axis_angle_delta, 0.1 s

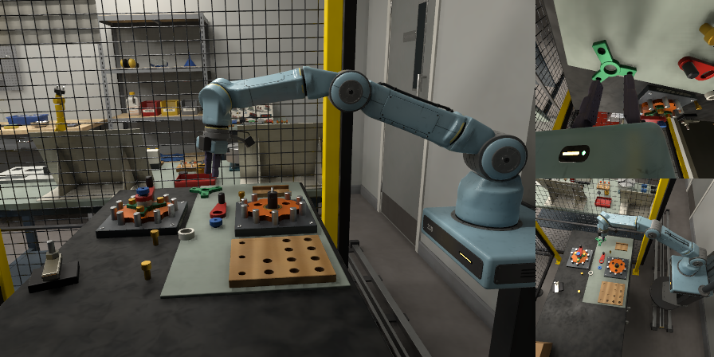R 775 -72 62, 12 7 -99, -53 85 0, 32. Base. Camera 686 931 318, -5 -96 -27, -100 6 -3

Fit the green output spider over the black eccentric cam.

position: 0.0 0.1 0.0; rotation: -0.93 0.03 0.36 0.1
base: 0.0 -2.0 0.1
